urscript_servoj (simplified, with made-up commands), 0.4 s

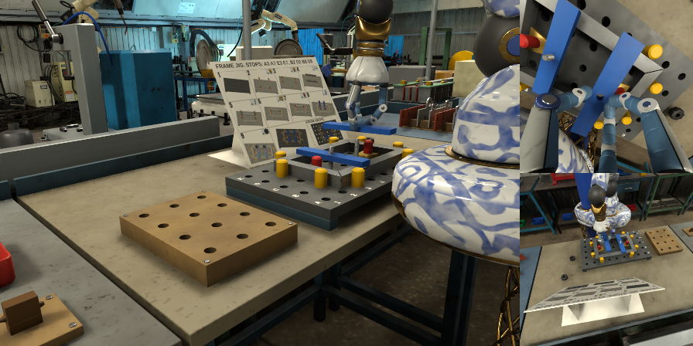R joints 26 16 -44 131 24 39 46, 211 -297 127, 6 1 -100, -69 -72 -5, 18, tips 0 -32 146, 7 8 142, -3 8 144. Torso joints 594. Base. Camera 432 638 298, 2 -96 -29, -100 -1 -2
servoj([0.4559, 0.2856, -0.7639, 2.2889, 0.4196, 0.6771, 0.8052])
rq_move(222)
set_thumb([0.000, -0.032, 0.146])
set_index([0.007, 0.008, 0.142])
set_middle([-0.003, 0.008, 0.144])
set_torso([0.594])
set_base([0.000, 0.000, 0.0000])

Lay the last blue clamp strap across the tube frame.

servoj([0.4590, 0.3018, -0.7506, 2.2986, 0.4476, 0.6592, 0.8068])
rq_move(249)
set_thumb([0.000, -0.008, 0.136])
set_index([-0.008, -0.005, 0.130])
set_middle([0.013, -0.012, 0.127])
set_base([0.000, 0.000, 0.0003])
